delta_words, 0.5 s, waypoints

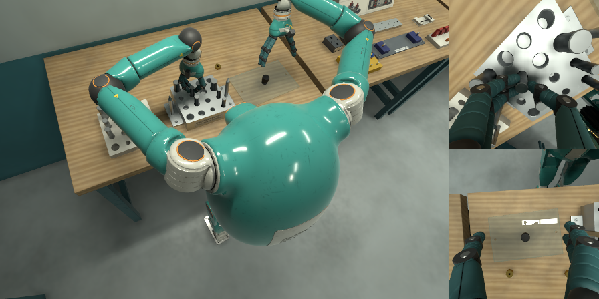R 271 724 772, 14 94 -31, -91 0 -41, 126, tips 0 -75 146, 12 74 147, -12 74 147. L -60 810 665, 0 100 0, 94 0 -34, 10, tips 0 13 145, 12 -14 146, -12 -13 146. Base. Camera 1771, 7 89 44, 100 -8 0

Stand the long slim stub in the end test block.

R right 0m500500500 L up 22 open 10t500506501i500494500m500495500
